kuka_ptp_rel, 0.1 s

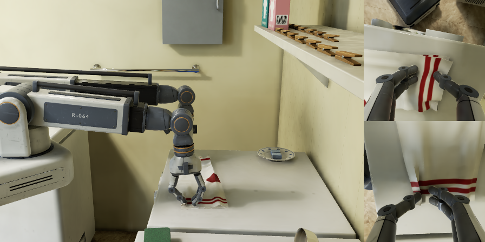R joints 40 83 23 0 -79 -2, 403 -466 18, 6 -5 -100, 78 -62 8, 13, tips 0 -14 144, 12 16 147, -12 16 146. L joints -35 86 261 1 -86 -94, 607 -219 18, -2 -1 -100, 62 79 -2, 30, tips 0 27 145, 12 -20 146, -12 -20 147. Torso joints 653. Camera -296 -1256 575, 62 73 -28, 76 -65 -1

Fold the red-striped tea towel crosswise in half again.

R: PTP_REL {A1 -0.01, A2 0.06, A3 1.4, A4 0.00, A5 -0.05, A6 0.01}
R: GRIP(31.0)
R: SET_thumb({thumb_x 0.0, thumb_y -4.6, thumb_z 0.3})
R: SET_index({index_x 0.0, index_y 3.1, index_z -0.1})
R: SET_middle({middle_x 0.0, middle_y 3.2, middle_z -0.1})
L: GRIP(30.6)
